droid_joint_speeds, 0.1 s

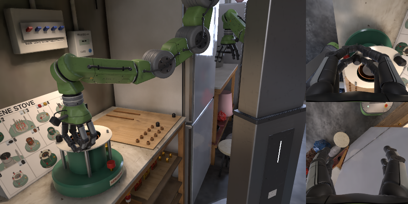R joints 14 -21 88 50 108 162 3, 466 -295 318, 0 0 -100, 0 100 0, 126, tips 18 -74 147, 18 74 147, -18 74 147, -18 -74 147. L joints 97 13 40 47 137 124 -100, 20 695 179, 0 0 -100, 77 64 0, 0, tips 19 7 143, 18 -6 142, -18 -15 146, -18 16 146. Torso joints 843. Base. Camera -659 726 542, 87 -37 -33, -41 -91 -4

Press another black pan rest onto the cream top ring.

[0.00, 0.00, 0.00, 0.00, 0.00, 0.00, 0.00, 0.00, 0.000, 0.000, 0.000, 0.000, 0.000, 0.000, 0.000, 0.000, 0.000, 0.000, 0.000, 0.000, 0.00, 0.01, -0.05, 0.00, 0.03, -0.06, 0.04, 1.00, 0.000, 0.000, 0.000, 0.000, 0.000, 0.000, 0.000, 0.000, 0.000, 0.000, 0.000, 0.000, 0.000, 0.000, 0.000, 0.00]
